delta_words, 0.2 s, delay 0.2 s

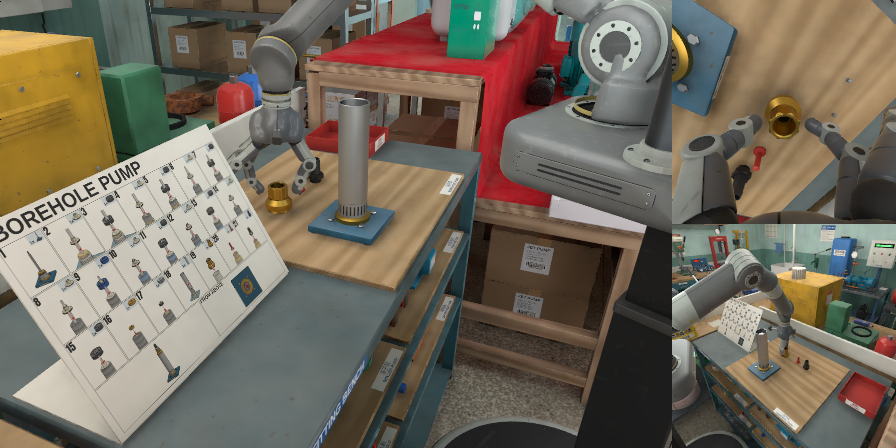R -127 474 1085, -4 100 0, -100 -4 -5, 58, tips 0 -42 176, 30 125 157, 0 39 178, -30 125 157. Base. Camera 546, 0 47 88, 100 0 0

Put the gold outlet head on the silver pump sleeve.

R down 4 tipaway 0 close 9t500505500i500500500m500495500r500499501 B500500500
